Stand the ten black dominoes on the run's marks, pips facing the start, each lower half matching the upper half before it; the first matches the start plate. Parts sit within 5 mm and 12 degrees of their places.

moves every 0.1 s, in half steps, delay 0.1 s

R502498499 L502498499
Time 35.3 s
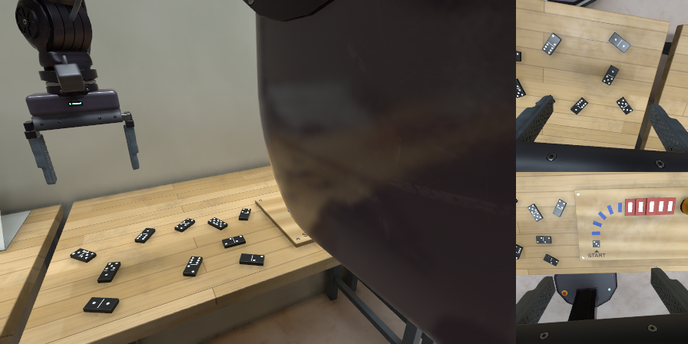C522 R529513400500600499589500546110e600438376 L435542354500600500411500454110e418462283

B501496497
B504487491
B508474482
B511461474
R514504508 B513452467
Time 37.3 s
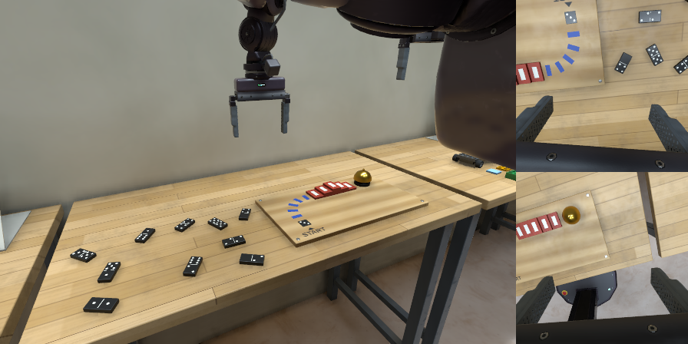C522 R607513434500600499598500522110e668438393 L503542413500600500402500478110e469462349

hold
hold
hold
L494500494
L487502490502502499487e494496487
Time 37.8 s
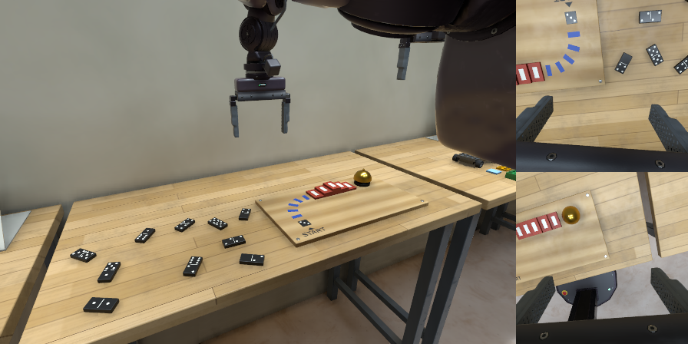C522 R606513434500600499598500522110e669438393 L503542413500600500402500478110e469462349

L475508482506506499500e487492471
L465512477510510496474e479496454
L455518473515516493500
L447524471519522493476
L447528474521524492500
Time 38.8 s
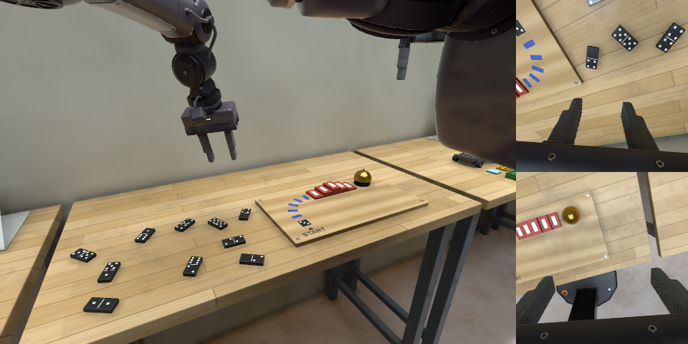C522 R606513434500600499598500522110e668439393 L479555403515595528402512513044e457475313

L456534478527522498500
L458534477527520498500
L456538478526520500500
L454540479527522502500
L452544480527520502500
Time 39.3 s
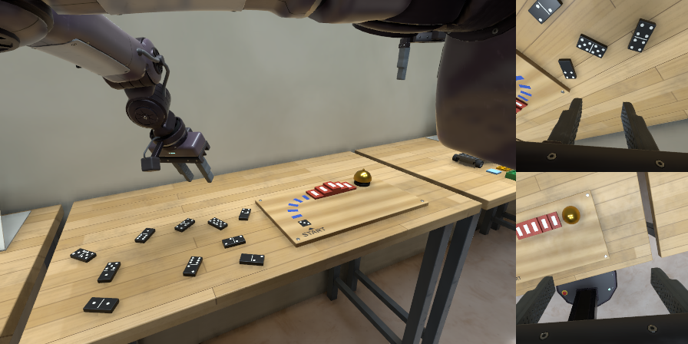C522 R606513434500600499598500522110e668439393 L466565397524585547407507536044e459484294

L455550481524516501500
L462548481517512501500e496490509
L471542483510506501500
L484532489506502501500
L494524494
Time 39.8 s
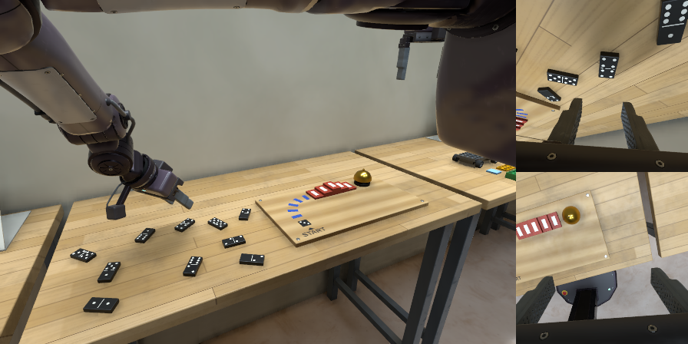C522 R606513434500600499598500522110e668438393 L454578393530577557412500547044e460484292

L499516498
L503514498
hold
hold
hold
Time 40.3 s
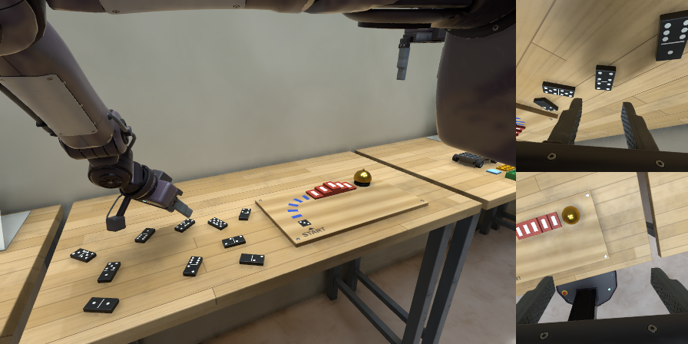C522 R606513434500600499598500522110e669438393 L454583392530576557412500547044e459484295

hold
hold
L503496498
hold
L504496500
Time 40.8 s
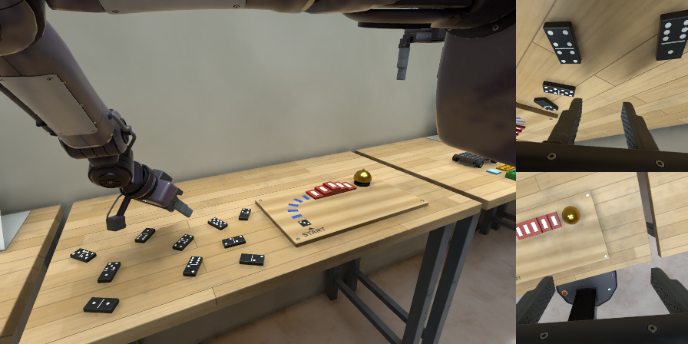C522 R606513434500600499598500522110e669438393 L454582392530576557412500547044e459484295

hold
hold
hold
L508496490500498500500
L512496481500496500500
L511498468500492500500
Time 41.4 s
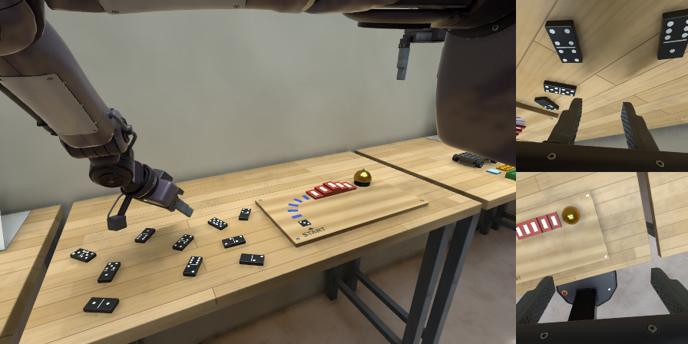C522 R606513434500600499598500522110e668438393 L455582392530576557411500547044e459484294

L512502458500488500500e512496462
L511508453498486501500
L509510454500486500500
L510514463500490500500e508494479
L509516473
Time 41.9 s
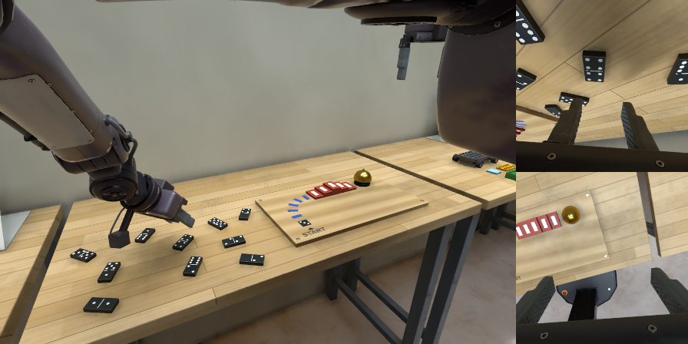C522 R606513434500600499598500522110e669438393 L457584381523577560407500537044e463484282

L507514484500498500500e496492505
L503512489
hold
hold
hold
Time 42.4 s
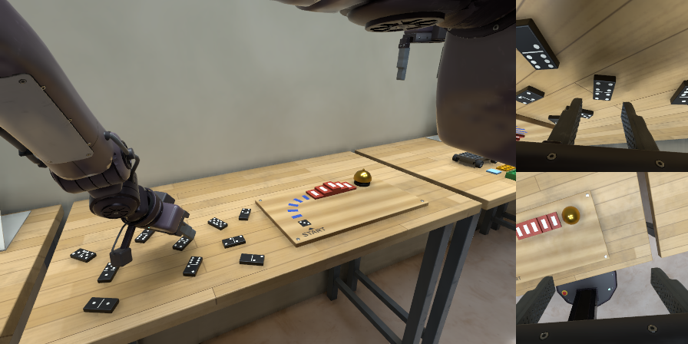C522 R606513434500600499598500522110e668438393 L458588377522577560406500534044e463482282

hold
L502506499500500500497
L503514498e489496521
L503516498
L504514500
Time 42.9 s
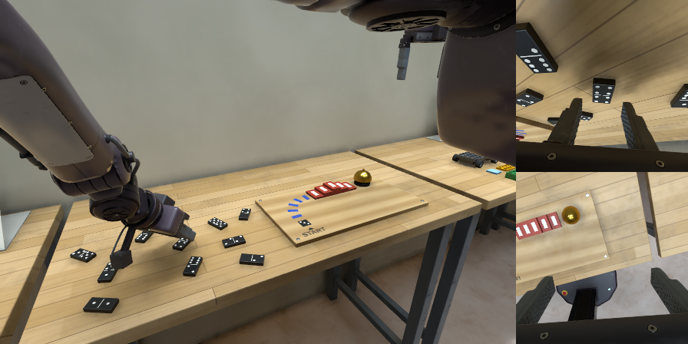C522 R606513434500600499598500522110e668438393 L458589377522577560406500534044e463482284

L502512499
L503508498501502502497
L503504498
L502502496500500500500
hold
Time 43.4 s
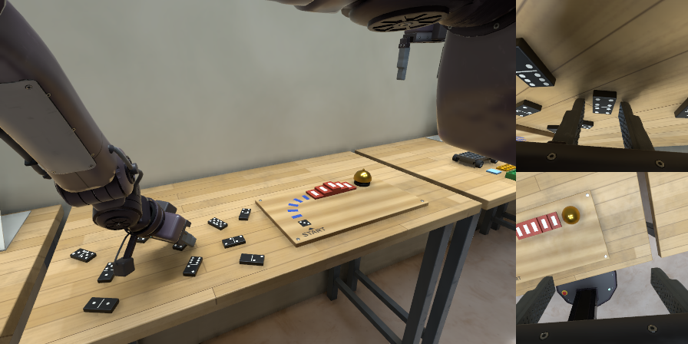C522 R606513434500600499598500522110e669438393 L458593377522577560406499535038e461482287

L502500499
L502498499500500500497
hold
L502498499500500500497
hold
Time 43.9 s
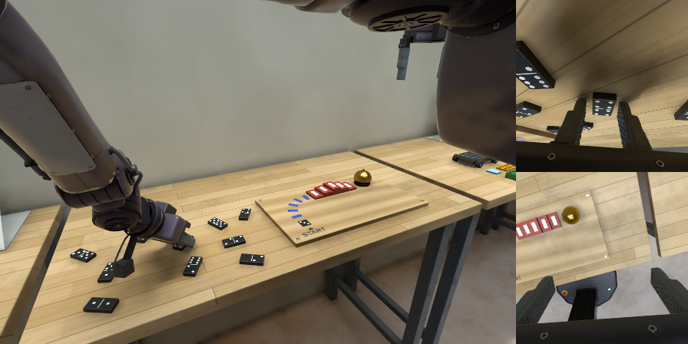C522 R606513434500600499598500522110e669438393 L458593377522577560406500535035e461482287

L502498499500500500497
hold
L503498498501500502497
hold
L502498499500500500497
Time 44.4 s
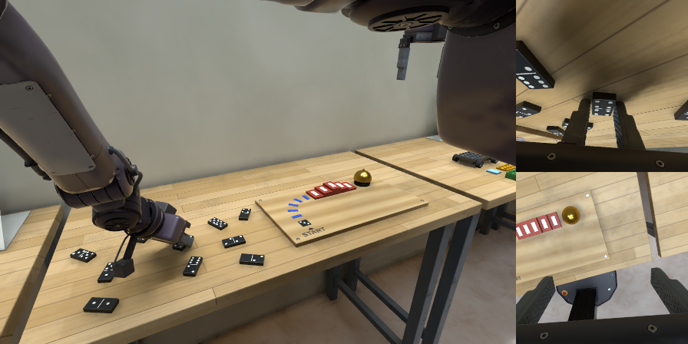C522 R606513434500600499598500522110e668438393 L458593377522577560406499535026e461482287

hold
L502498499500500500497
hold
L503498498500500500497
hold
L502498499500500500497
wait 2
L502488499
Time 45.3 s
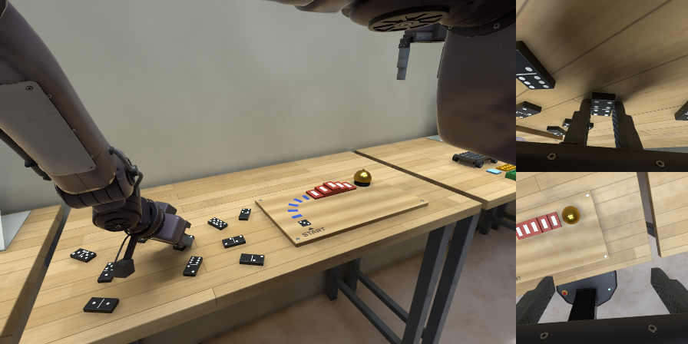C522 R606513434500600499598500522110e668438393 L458593377522577560406500535024e461482287

Re496500500 L504476500501502502500e504490491
L511464503501508506500
L518456506504516510500
L526452515506524513500
L533456520505528516500
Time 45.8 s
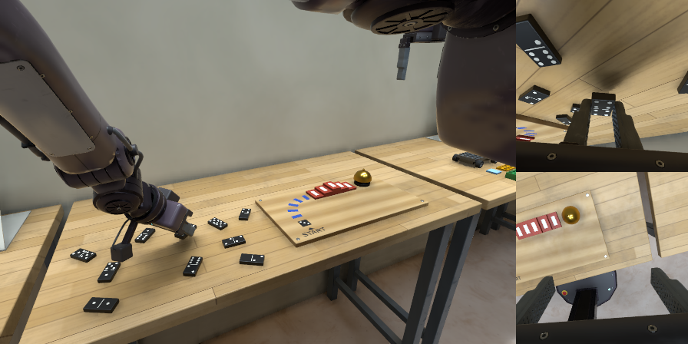C522 R606513434500600499598500522110e668438393 L461585378523577560410494543024e463480283

L535462519506530517500
L534470517509532518500
L534476517509534518500
L535478519508532516500
L535480519508532516500
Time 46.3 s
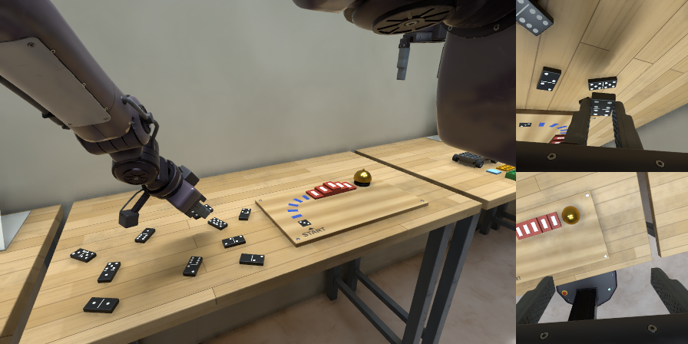C522 R606513434500600499598500522110e668438393 L470576383528577557429476567024e463478282

L535482516509532518500
L534482517510532517500
L532482518509532515500
L532484518509532515500
L535486519510532517500
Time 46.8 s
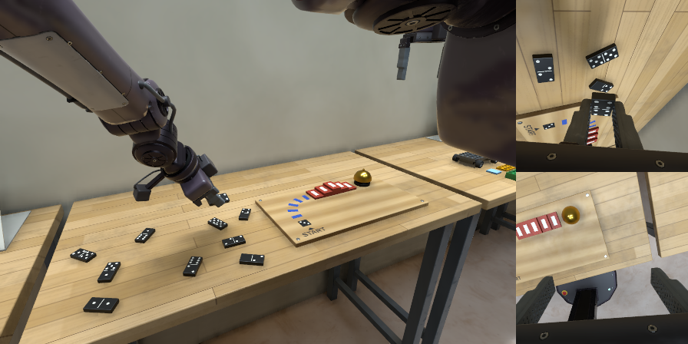C522 R606513434500600499598500522110e668438393 L479572388534577555457461581024e462478285

L535488519512532516500
L533488520512532516500
L535488519512532516500
L537488517511530514500
L537488517511530514500
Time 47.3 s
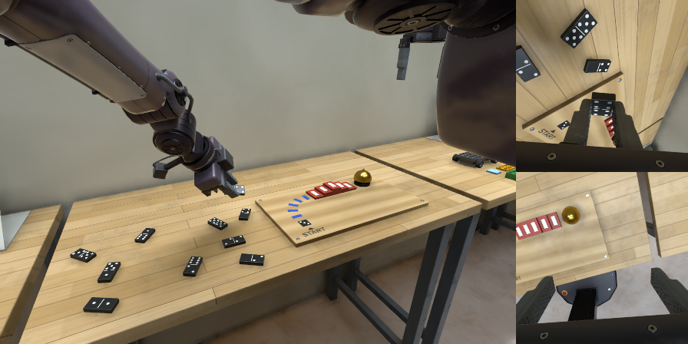C522 R606513434500600499598500522110e668438393 L488569394539576552491447584024e460479290

L539488518512532516500
L539490518514532515500
L538490519514532515500
L535492519514530515500
L533492520516530514500
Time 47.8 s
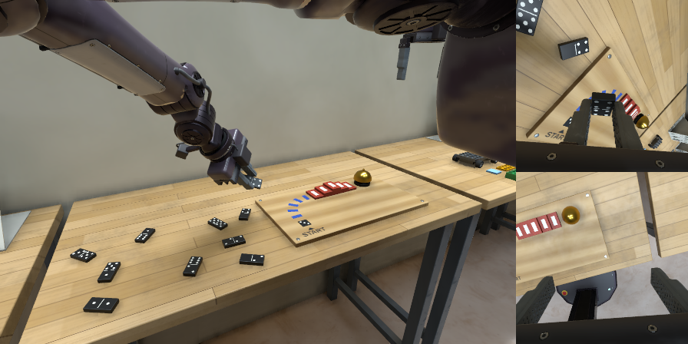C522 R606513434500600499598500522110e668438393 L498567399543576549524438575024e459481296

L533492520515532512500
L533492520515532512500
L533492520516530514500
L533492520516530514500
L535492519516532514500
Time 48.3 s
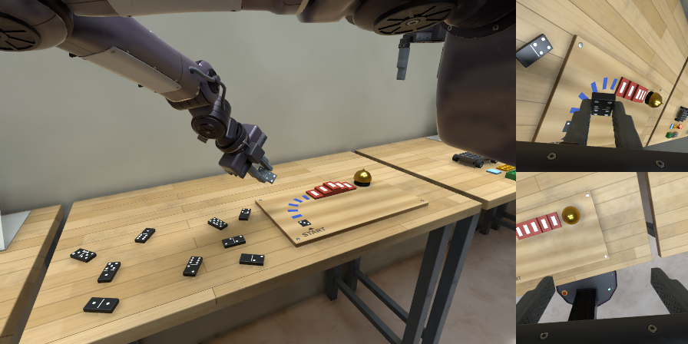C522 R606513434500600499598500522110e668438393 L506565405548574546552433554024e457483304

L535494519517532513500
L538496519517530513500e498502539
L538496519517530513500
L537496517517530513500
L538498516518530510500
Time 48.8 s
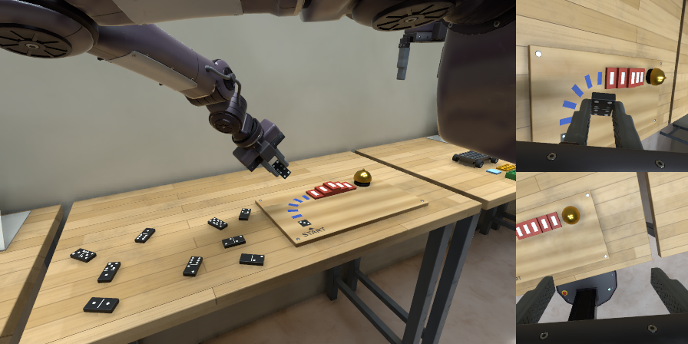C522 R606513434500600499598500522110e668437393 L516564411553573543572435524024e457484313

L538498519519530512500
L537500517519530512500
L537500517519530512500
L538502519519528512500e506502544
L537500522521528511500
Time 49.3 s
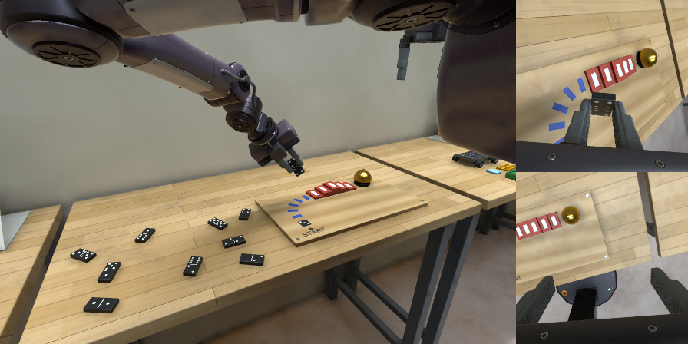C522 R606513434500600499598500522110e668438393 L526564416557572540581442490024e458486322

L537498522520530509500
L538500519520530509500
L539502521521528511500
L541502522521528511500
L541502522522530510500
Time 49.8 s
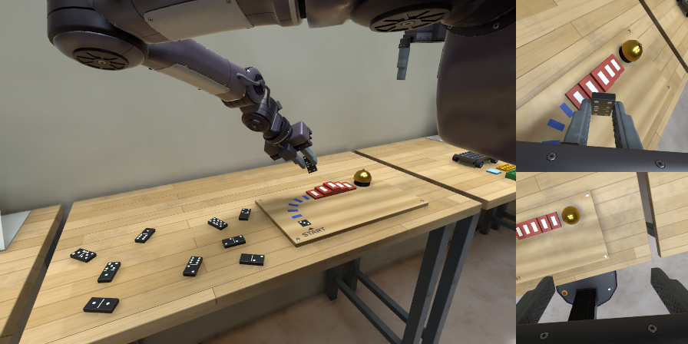C522 R606513434500600499598500522110e668438393 L537565423561570537578455457024e460487333

L540504520522530510500
L540506520522528510500
L541506522521526508500
L546508521521528508500e523502549
L546512521524528509500
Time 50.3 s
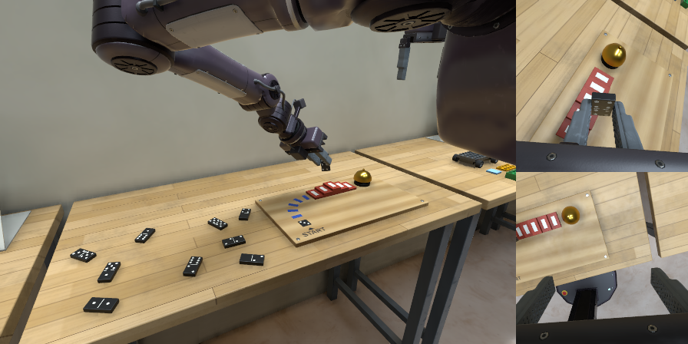C522 R607513434500600499598500522110e669438393 L548567429566567534565473429024e465489344

L545512524524528509500
L548520525524526509500
L550526528523526507500
L549532526518520506500
L544534522514514503500
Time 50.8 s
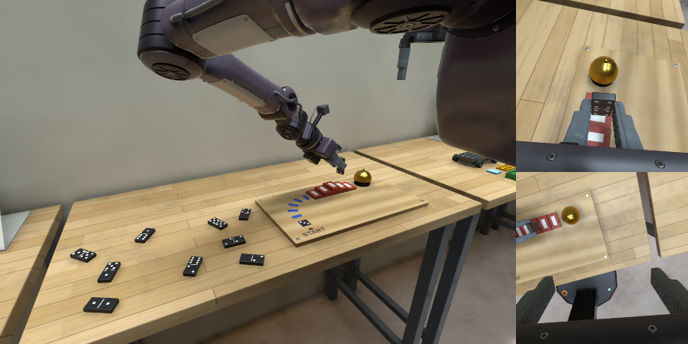C522 R607513434500600499598500522110e669438393 L562573437569565531545495411024e473492357

L530532514
L517526508503502501500
L508518502
L504510500
L502506499
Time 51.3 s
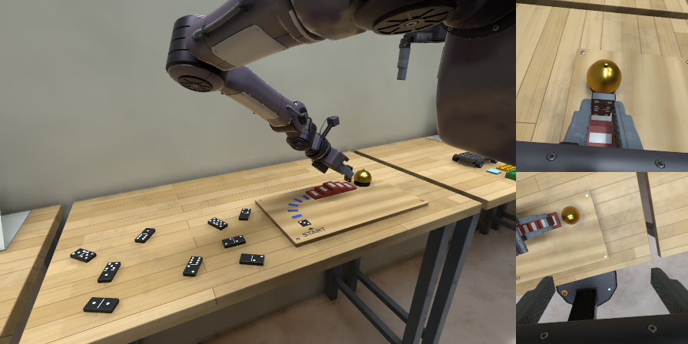C522 R607513434500600499598500522110e669438393 L568580440570564531540500408024e480497364

hold
hold
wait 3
L498498497
hold
hold
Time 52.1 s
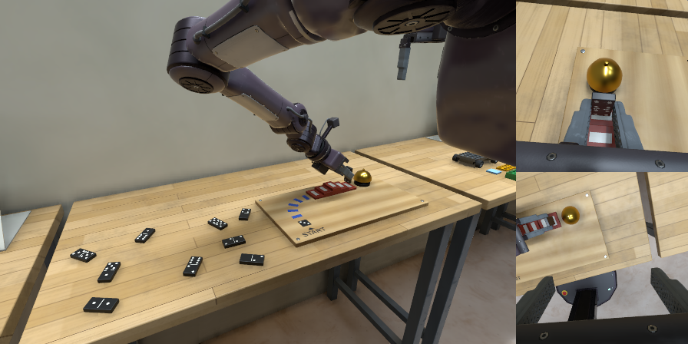C522 R607513434500600499598500522110e669438393 L568581440570565531540500409024e480498364

hold
L501502497
L500504496
L500506496
L500506496
L502504496
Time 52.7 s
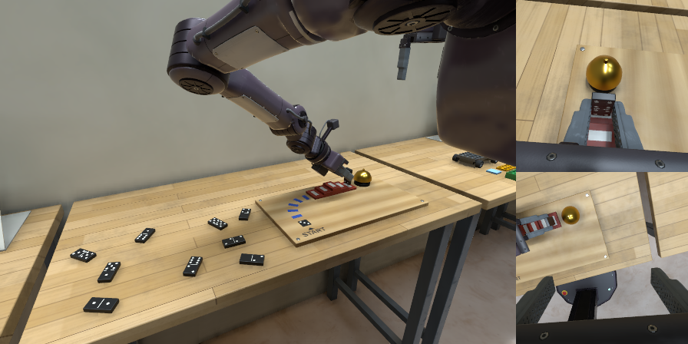C522 R607513434500600499598500522110e669438393 L568582440570564531540500409024e481498364

L501502497
hold
L499500498
hold
L502500499
hold
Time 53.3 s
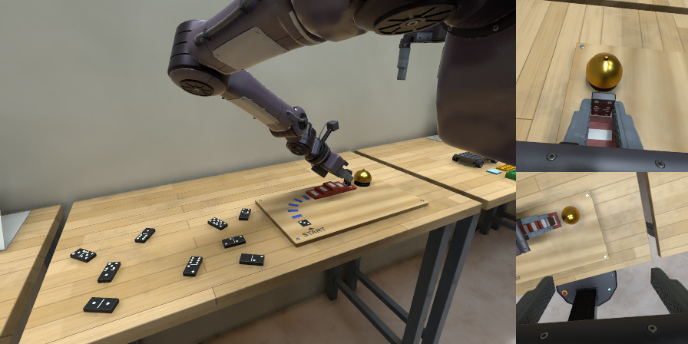C522 R607513434500600499598500522110e669438393 L568583440570565531540500409024e481499364

L501500497
hold
hold
L501500497
hold
L501498497
hold
L500498500
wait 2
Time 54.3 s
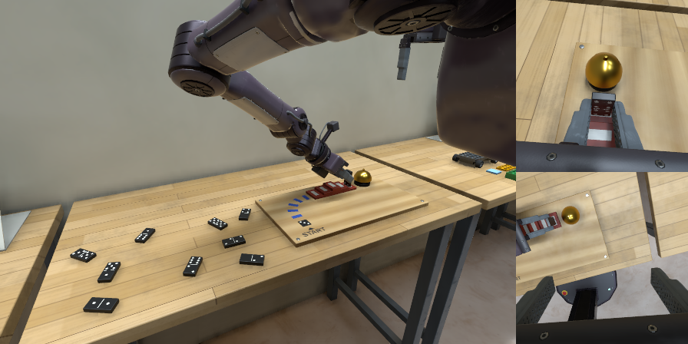C522 R607513434500600499598500522110e669438393 L568584440570564531540500409024e481499364

hold
L501498497500500500520
hold
hold
hold
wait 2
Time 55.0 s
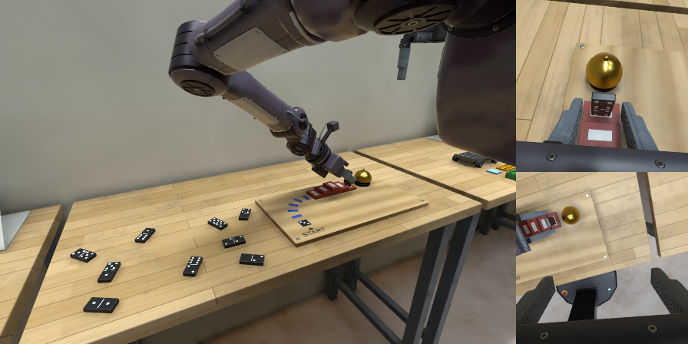C522 R607513434500600499598500522110e669438393 L568584440570565531540499409044e481499364

hold
L499498498
L495496496
L489490493
L484482489
L480478486
L477476486
